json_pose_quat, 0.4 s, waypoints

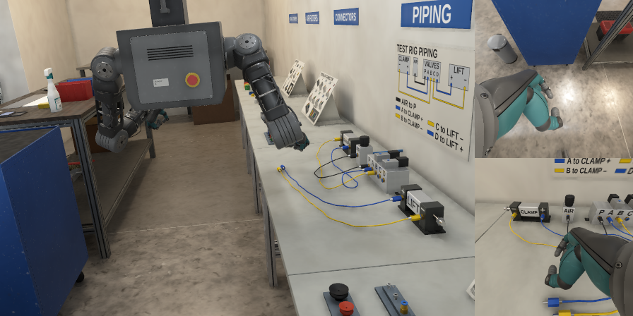R 299 -425 888, 52 4 -85, -12 -99 -12, 13, tips 18 28 106, 18 67 108, 6 43 75, -10 41 66. L 507 195 990, 53 -27 -80, 28 -84 47, 13, tips 17 -27 106, 17 -67 108, 6 -44 74, -10 -41 66. Base. Camera -1489 -251 1447, 95 5 -31, 2 -100 -9
{"right": {"position": [0.299, -0.425, 0.888], "rotation": [0.041, -0.959, 0.076, -0.269], "gripper": 0.013, "thumb": [0.018, 0.028, 0.106], "index": [0.018, 0.067, 0.108], "middle": [0.006, 0.043, 0.075], "ring": [-0.010, 0.041, 0.066]}, "left": {"position": [0.507, 0.195, 0.990], "rotation": [0.201, 0.927, 0.204, 0.243], "gripper": 0.013, "thumb": [0.017, -0.027, 0.106], "index": [0.017, -0.067, 0.108], "middle": [0.006, -0.044, 0.074], "ring": [-0.010, -0.041, 0.066]}, "base": [0.000, 0.000, 0.000]}

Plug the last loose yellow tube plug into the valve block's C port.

{"right": {"position": [0.235, -0.366, 0.847], "rotation": [0.024, -0.970, -0.111, -0.216], "thumb": [0.018, 0.027, 0.106]}, "left": {"thumb": [0.018, -0.027, 0.106], "index": [0.018, -0.067, 0.108]}}
